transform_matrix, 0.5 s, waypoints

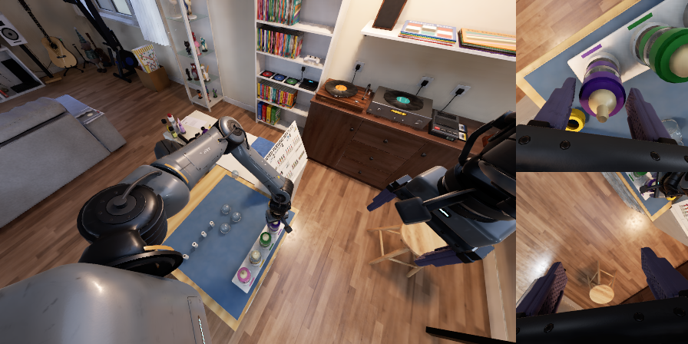R 461 47 1424, 0 0 -100, 0 100 0, 94. L 396 303 889, 0 0 -100, -99 15 0, 64. Base. Camera 191 66 1734, 25 53 -81, 91 -42 0
right matrix: -1.000 0.000 0.000 0.461 0.000 1.000 0.000 0.047 0.000 0.000 -1.000 1.424; gripper: 0.094
left matrix: -0.151 -0.988 0.003 0.396 -0.988 0.151 -0.001 0.303 0.001 -0.003 -1.000 0.889; gripper: 0.064
base: 0.000 0.000 0.000

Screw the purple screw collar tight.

left matrix: 0.728 -0.685 0.003 0.396 -0.685 -0.728 0.001 0.302 0.002 -0.002 -1.000 0.897
